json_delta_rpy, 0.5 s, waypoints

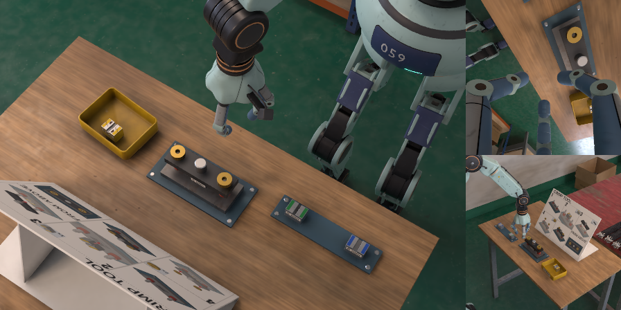R 431 -173 166, 1 0 -100, 57 -82 0, 44, tips 0 -30 146, 27 14 146, -25 16 146. Base. Camera 996 180 1191, -42 -26 -87, -54 84 1

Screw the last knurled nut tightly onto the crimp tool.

{"arm": {"position": {"x": -52.5, "y": -21.9, "z": 10.6}, "rotation": {"roll": -0.3, "pitch": 0.5, "yaw": 17.7}, "grip": 0.42, "thumb": {"thumb_x": 0.0, "thumb_y": -8.0, "thumb_z": 0.0}, "index": {"index_x": 6.0, "index_y": 5.0, "index_z": 0.0}, "middle": {"middle_x": -7.0, "middle_y": 3.0, "middle_z": 0.0}}}
